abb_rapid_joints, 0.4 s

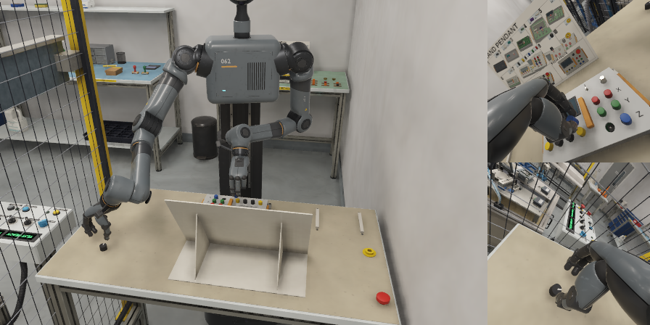R joints 23 35 -20 61 11 -99 126, 515 -516 69, 0 0 -100, -50 -86 0, 45, tips 17 16 123, 26 78 125, 6 78 124, -13 40 66. L joints -14 12 -65 111 -37 -74 57, 318 -48 89, 0 0 -100, -99 12 0, 6, tips 16 -33 123, 24 -57 125, 6 -55 124, -14 -43 56. Torso joints 815. Camera 1590 -120 863, -89 7 -45, 8 100 0
T_ROB_R: MoveAbsJ [23.2,34.9,-20.0,60.8,11.1,-99.2,125.6], vmax, fine, tool0;
T_ROB_R: g_MoveTo 44.8;
T_ROB_R: Set_thumb [17.0,16.3,123.2];
T_ROB_R: Set_index [26.3,77.6,124.6];
T_ROB_R: Set_middle [5.6,77.5,124.4];
T_ROB_R: Set_ring [-13.1,40.0,66.5];
T_ROB_L: MoveAbsJ [-13.6,11.9,-65.5,111.2,-37.3,-73.6,57.5], vmax, fine, tool0;
T_ROB_L: g_MoveTo 6.0;
T_ROB_L: Set_thumb [16.0,-33.5,123.0];
T_ROB_L: Set_index [24.3,-56.6,124.8];
T_ROB_L: Set_middle [5.6,-55.4,124.1];
T_ROB_L: Set_ring [-13.6,-43.2,56.1];
Set_torso [815.0];

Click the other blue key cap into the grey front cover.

T_ROB_R: MoveAbsJ [23.3,34.8,-20.1,60.8,11.1,-99.2,125.6], vmax, fine, tool0;
T_ROB_R: g_MoveTo 45.0;
T_ROB_R: Set_thumb [17.1,16.0,123.2];
T_ROB_R: Set_index [26.3,77.8,124.6];
T_ROB_R: Set_middle [5.6,77.0,124.4];
T_ROB_R: Set_ring [-13.2,40.0,66.6];
T_ROB_L: MoveAbsJ [-13.1,4.5,-68.7,105.8,-33.8,-79.5,54.4], vmax, fine, tool0;
T_ROB_L: g_MoveTo 0.0;
T_ROB_L: Set_thumb [18.9,-51.5,117.0];
T_ROB_L: Set_index [23.3,-44.6,119.8];
T_ROB_L: Set_middle [5.6,-47.4,120.1];
T_ROB_L: Set_ring [-13.5,-43.2,56.0];
